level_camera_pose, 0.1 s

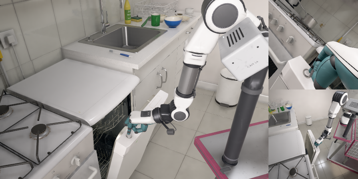R -39 634 670, -47 87 14, -88 -48 3, 0, tips 22 44 81, 17 48 125, 6 43 74, -10 40 66. Camera 1436, -2 53 85, 100 3 0
R490659418453587514412452503000t500500500i500500500m500500500r500500500

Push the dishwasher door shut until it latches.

R492655417453587514412452505000t500501501r500500501
